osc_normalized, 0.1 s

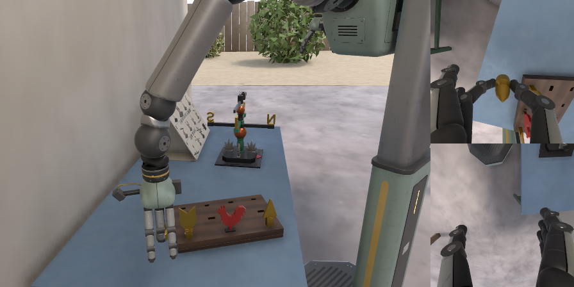R 459 -370 454, 0 0 -100, 76 65 0, 126, tips 0 -75 145, 23 74 147, 0 74 147, -23 74 147. L 136 737 138, 1 1 -100, 86 -50 0, 21, tips 0 21 144, 23 -81 144, 0 -17 146, -23 -78 145. Base. Camera -440 1050 609, 71 -60 -36, -65 -76 -2

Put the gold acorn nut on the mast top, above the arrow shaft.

[0.000, 0.000, 0.000, 0.000, 0.000, 0.000, -1.00, 0.000, 0.000, 0.000, 0.000, 0.000, 0.000, 0.000, 0.000, 0.000, 0.000, 0.000, 0.000, 0.074, -0.076, 0.072, 0.000, 0.000, 0.000, 0.90, 0.000, 0.000, 0.000, 0.000, 0.000, 0.000, 0.000, 0.000, 0.000, 0.000, 0.000, 0.000, 0.000, 0.000, 0.000]
